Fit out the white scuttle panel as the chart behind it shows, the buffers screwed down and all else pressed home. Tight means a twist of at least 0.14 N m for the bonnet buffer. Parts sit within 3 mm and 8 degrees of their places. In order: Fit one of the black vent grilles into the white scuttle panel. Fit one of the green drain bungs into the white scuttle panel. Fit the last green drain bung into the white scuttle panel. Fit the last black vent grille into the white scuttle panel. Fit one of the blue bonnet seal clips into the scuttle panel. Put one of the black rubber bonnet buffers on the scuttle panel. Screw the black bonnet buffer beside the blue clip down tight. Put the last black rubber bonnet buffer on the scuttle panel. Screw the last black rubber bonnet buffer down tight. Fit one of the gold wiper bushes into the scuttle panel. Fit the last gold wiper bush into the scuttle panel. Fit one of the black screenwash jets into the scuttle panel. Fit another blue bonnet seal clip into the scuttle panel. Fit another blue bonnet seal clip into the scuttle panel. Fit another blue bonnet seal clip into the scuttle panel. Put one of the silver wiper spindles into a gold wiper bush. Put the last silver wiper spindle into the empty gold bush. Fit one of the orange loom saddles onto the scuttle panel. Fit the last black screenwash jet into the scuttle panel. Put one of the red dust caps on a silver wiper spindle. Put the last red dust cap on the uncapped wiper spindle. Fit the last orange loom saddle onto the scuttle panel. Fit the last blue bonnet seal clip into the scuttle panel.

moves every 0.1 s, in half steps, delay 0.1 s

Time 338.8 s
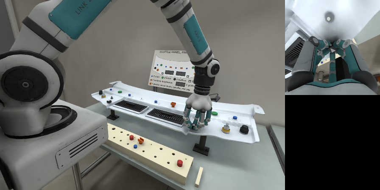C519 R558579383494600500445496417026t500477646i516495646m510517645r489517646l484496646e494449350

R498504499
R498498499
R500492498
hold
hold
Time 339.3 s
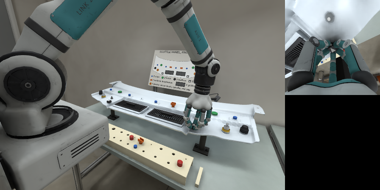C519 R558579383493600500445496417026t500477646i517495646m510517646r490517647l484496646e493449350

Rt500509496i487504493m493489494r507487493l513504493
Rt500503499i495501498m498496498r502496498l505501498
Rt500499500i501500500m500501500r500501500l499500500
hold
Rt500499499m500500499r500500499
Ri501500499m501500499r499500499l500500499
Rt500497499i503499499m502502499r498502499l498499499
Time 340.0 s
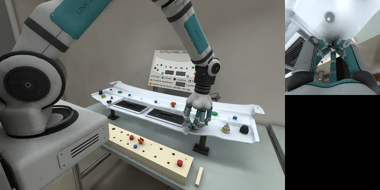C519 R558579383493600500445496417030t500475646i518495646m511519646r489519647l481495647e493449350

R498498499t500494500i508497500m506505500r494506500l492497499
Rt500495501i509497501r494505500l489495500
Ri507497501l492497501
R498496499t500500501m502502501l496498501
R498486499t500501500r499500500
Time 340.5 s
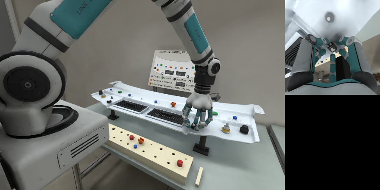C519 R558578383493600500445496417043t500469647i527491647m517524646r483524646l472491646e493448350

R498474499i498500500m500500501r500499500l501500500
R494460493500494498500t500505500i495502500m498496500r502496500l504501500
R488454484501486498500
R476468471503470495500t500505500i495502500m497495500r502496500l504501500
R467488457502454493500t500505500m497496500r503496500l505501500
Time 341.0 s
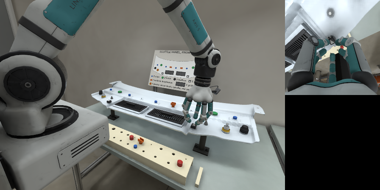C519 R555570380496600500455498411035t500475647i523493647m515520647r485521646l475492646e486443346

R461510450500442494500t500503499i496501498m498497499r502497499l504501499
R463524450501438496500t500507497i490503495m494492496r506492496l509503496
R464536453501438498500t500499500i499500500m499500500r501500500l500501500
R467544457500438498500t500503499i496501498m497496498r503496498l505502498
R469548460500438498500t500507497i492503496m494492495r505493496l509503496
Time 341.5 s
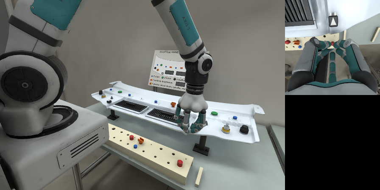C519 R546577367500600500511500401024t500479645i517494645m511516645r489516645l481494645e482439342

R470550462500438500500t500499501i502499501m501501501r499501501l499499501
R471548466500442500500i506498503m504505503r497504503l495498503
R474544469500450500500
R482532478500464500500
R490522486500476500500
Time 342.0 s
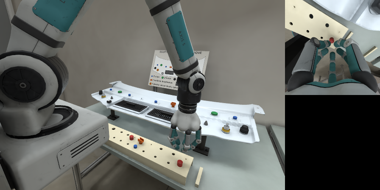C519 R539589359500600500557500418027t500478646i520494646m513517646r488517646l480493646e487441341

R496514491500486500500
R496512493500492500500
R499510494
R500508498
R500504500
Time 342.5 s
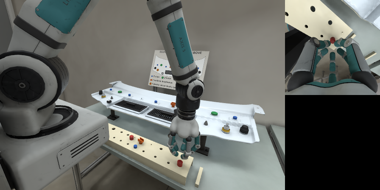C519 R538593357500600500563500422028t500478646i520493646m513518646r487517646l479493647e489443341

hold
R500498498
hold
R500500498
R498506499
R498516499
R500528498
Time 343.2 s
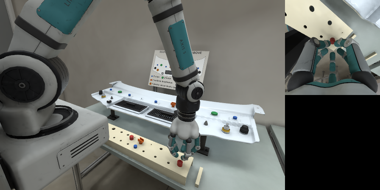C519 R538595357500600500563500422028t500478646i520493646m513518646r487517646l479493647e491444341

R500538498
R500536498
R500530500
R498520499
R498512499
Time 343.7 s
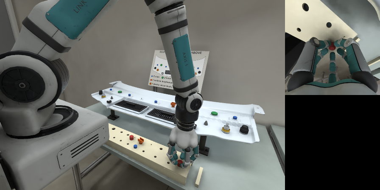C519 R539604357500600500563500422028t500478646i520493646m513518646r487517646l479493647e497450343

hold
hold
Rt500501500i499500500m499499500r501499500l502501500
Rt500505500i496501500m497496500r503496500l505502500
hold
Rt500505500i496501500m497496500r503496500l505502500
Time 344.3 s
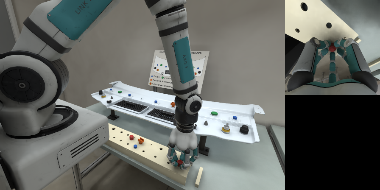C519 R538605357500600500563500422023t500481647i519494646m512516647r489516647l482494647e497450344

Rt500505500i496502500m497496500r503496500l505502500
Rt500499500i496502500m500499500r500499500l501500500
Rt500503498i496501498m497496497r503496497l505501497
Rt500506496i493502495m495493494r505493494l509503494
Rt500505497i495502496m496494496r504494496l507502496
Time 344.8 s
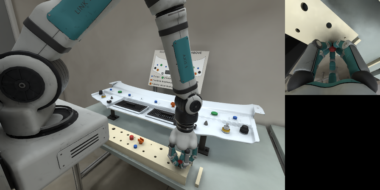C519 R538605357500600500563500422018t500483647i516494647m510514647r490513647l485495647e497450344

Rm496495497
Rt500504498i494502497l506502497
hold
hold
R500486498t500508496i489504494m493491494r507491494l511504494
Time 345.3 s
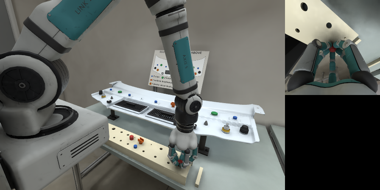C519 R538605357500600500563500422017t500484646i516494646m510514646r491513646l485495646e497450344

R500470500t500512493i483505490m489486490r510486490l517506489
R506450500t500513493i482506489m489485489r511485489l518506488
R517432502m489485489
R538424505
R560424508m489485489
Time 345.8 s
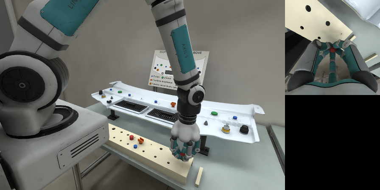C519 R542593358500600500563500422015t500485645i515495646m509513646r491512646l486496646e489443341

R573422511
R576422514
R580428521
R581436529
R584446539
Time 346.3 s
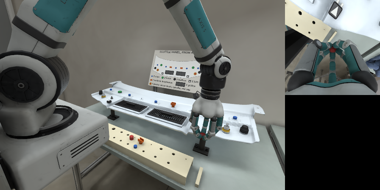C519 R562572362500600500563500422015t500485646i515495646m509513646r491512646l486496646e490443340

R586456547
R581468552
R573476552
R560482543
R545486532
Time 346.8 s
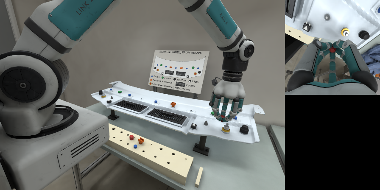C519 R585563376499600500563500422015t500485646i515495646m509513646r491512646l486496646e501454346

R530490521
R519494512
R514498507
R509502504
R504504501
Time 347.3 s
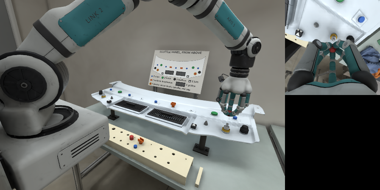C519 R592562380500600500563500422015t500485646i515495646m509513646r491512646l486496646e505458348

R499506496
R499502496501500498500
R497500497
hold
hold
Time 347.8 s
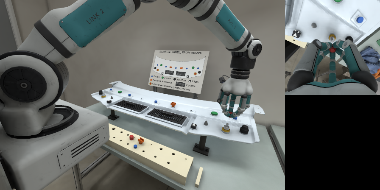C519 R593563380500600500563500422015t500485646i515495646m509513646r491512646l486496646e505458348

hold
hold
R498496500
R496496501
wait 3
R498506499
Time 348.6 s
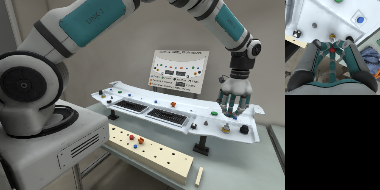C519 R592563380500600500563500422015t500485646i515495646m509513646r491512646l486496646e504458348

R498516499
R496524501502500501500
R496528501
R498524499502500500500
R498516499
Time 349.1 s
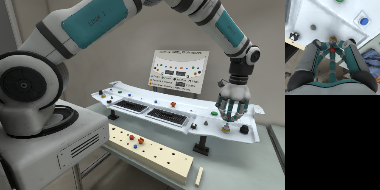C519 R592569380500600502563501422015t500485646i515495646m509513646r491512646l486496646e506461348

R498510499
R498510499i482506488r511486490l517506490
R498508499
R498508499
hold
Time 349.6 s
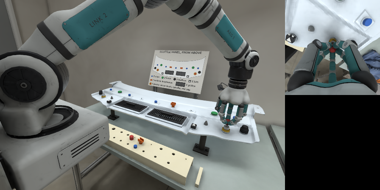C519 R592572380500600502563501422015t500485645i515495645m509513646r491513646l486496646e507462349

hold
hold
R498502499
R498510499
R498514499
R498514499
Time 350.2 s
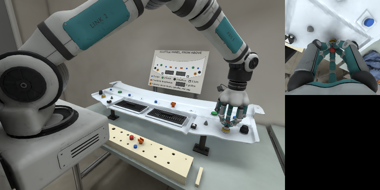C519 R592574380500600502563501422015t500485645i515495645m509513646r491513646l486496646e508463349

R498516499
R498518499
hold
hold
R496510499
R496504499
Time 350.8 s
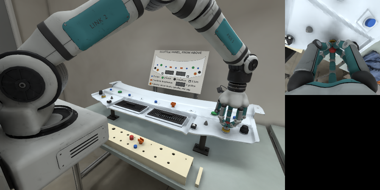C519 R592575380501600502563501422014t500485645i515495645m509513645r491512646l486496646e508463349

R496500499
R496498499
R498498499
hold
hold
Rt500506497i491503495m494493495r506492495l509503495
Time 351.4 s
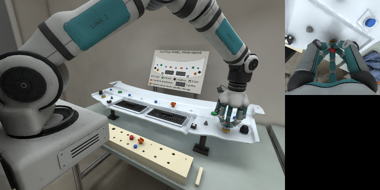C519 R592575380500600502563501422015t500485645i515495645m509513645r491513646l486496646e508463349

Rt500500499i499500500m500499500r500499500l501500500
Rt500499500i501500500m500501500r500501500l499500500
Rr500501500
Rt500500499i500500499m500500499r500501499l499500499
Rt500499499i500500499m501500499r499501499
Rt500495500i504498500m503504500r497504500l495498500
Rt500493500i506498500m504505500r496505500l493498500
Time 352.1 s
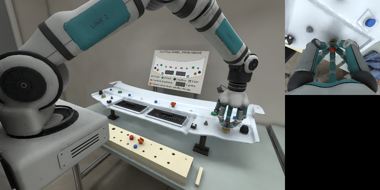C519 R592575380500600502563501422020t500482645i517494645m511515645r490515646l484495646e508463349

Rt500495501i506498501m503504501r497504501l494498501
Ri503499501l497499501
R498490500i501500501
R496480501
R489470499500498500500t500502501i498501501m499499501r501499501l502500500
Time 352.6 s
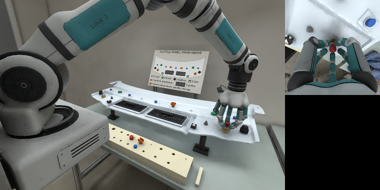C519 R592574380500600502563501422031t500476646i523492646m514519646r487519646l477493647e507462349

R477462499t500502499i496501498m497497498r502496498l505501498
R457466500500496500500t500501500i499500500m499499500r500499500l501500500
R434482500500494498500
R414496501500494500500i501500501
R401500500498494500500
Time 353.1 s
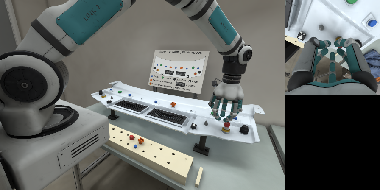C519 R581567380501600502566501425028t500478646i521493646m513518646r487518646l479493647e497451347

R395500501498492500500
R393502502498492500500
R393502500500492502500
R393502500500492502500
R393502502499492502500
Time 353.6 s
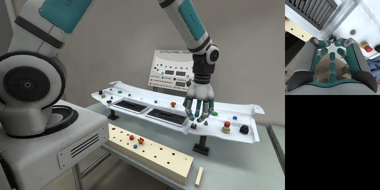C519 R552568381501600501571500430029t500478646i521493647m513518647r487518647l479493647e480439345

R394506504499490502500
R397510507500490500500
R398516511500492500500
R401524516499492502500
R404532522500492502500
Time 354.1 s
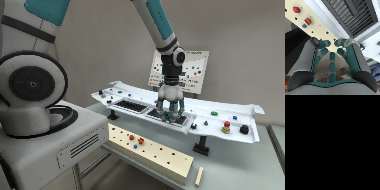C519 R523571384501600500577499436029t500478646i521493647m513518647r487518647l479493647e467433344

R408540527500492502500
R413544530500492502500
R417546533500492502500
R423544531500492502500
R433540527502494501500
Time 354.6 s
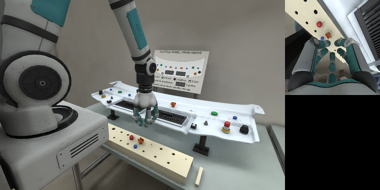C519 R499583392500600499582499442029t500478646i521493647m513518647r487518647l479493647e464435353

R446532522502494501500
R461524516
R473518509500498500500
R484512504
R492510502502498501500
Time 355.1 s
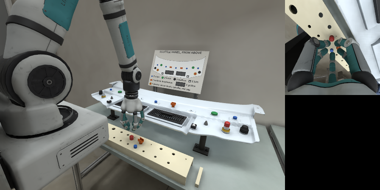C519 R487591398500600499584499446029t500478646i521493647m513518647r487518647l479493647e463437360

R498510500
R501508498
R503506497500500500500
hold
hold
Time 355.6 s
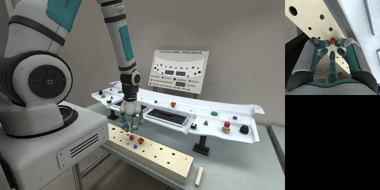C519 R487593398500600500584500446029t500478646i521493647m513518647r487518647l479493647e464438362

hold
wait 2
R501498496
R503500495
hold
hold
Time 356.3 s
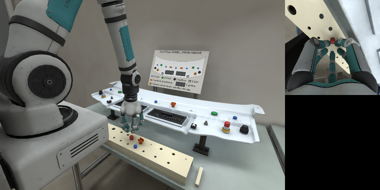C519 R487594398500600500584500446029t500478646i521493647m513518647r487518647l479493647e465439362

R500498498
hold
R500506498
R501514498
R501528498
R501538496
R499536496
